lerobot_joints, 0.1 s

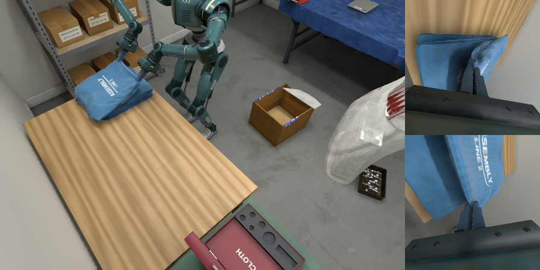R joints 97 34 -115 120 -142 73 14, 504 -113 943, 70 -1 -72, 72 -4 70, 5. L joints 92 41 -110 119 -147 59 4, 514 103 940, 69 -19 -70, 71 -2 71, 4. Torso joints 400. Base. Camera 985 1148 1871, -40 -45 -80, -74 67 0
{"right_j1.pos": 97.3, "right_j2.pos": 34.0, "right_j3.pos": -114.8, "right_j4.pos": 119.6, "right_j5.pos": -141.8, "right_j6.pos": 72.6, "right_j7.pos": 13.8, "right_grip.pos": 4, "left_j1.pos": 91.8, "left_j2.pos": 41.0, "left_j3.pos": -110.2, "left_j4.pos": 119.0, "left_j5.pos": -146.7, "left_j6.pos": 59.4, "left_j7.pos": 4.4, "left_grip.pos": 3, "t1.pos": 400.4, "forward.pos": 0.0, "left.pos": 0.0, "turn_left.pos": 0.0}

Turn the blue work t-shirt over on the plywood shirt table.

{"right_j1.pos": 95.3, "right_j2.pos": 33.9, "right_j3.pos": -115.8, "right_j4.pos": 121.6, "right_j5.pos": -144.9, "right_j6.pos": 74.2, "right_j7.pos": 16.4, "right_grip.pos": 0, "left_j1.pos": 89.4, "left_j2.pos": 41.6, "left_j3.pos": -110.8, "left_j4.pos": 121.1, "left_j5.pos": -150.5, "left_j6.pos": 60.8, "left_j7.pos": 6.6, "left_grip.pos": 0, "t1.pos": 400.3, "forward.pos": 0.1, "left.pos": 0.0, "turn_left.pos": 0.0}
